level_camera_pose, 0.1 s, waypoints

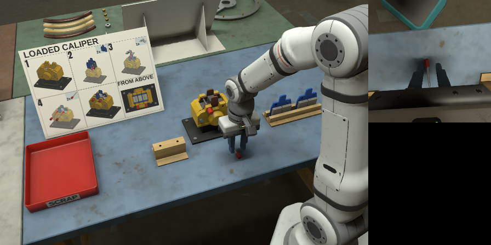R 133 789 691, 1 100 -5, -95 0 -31, 26. Base. Camera 1661, -3 70 71, 100 4 0
R533697423501600495405500469026 B500500500

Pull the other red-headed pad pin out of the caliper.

R524683425502600494405500469026
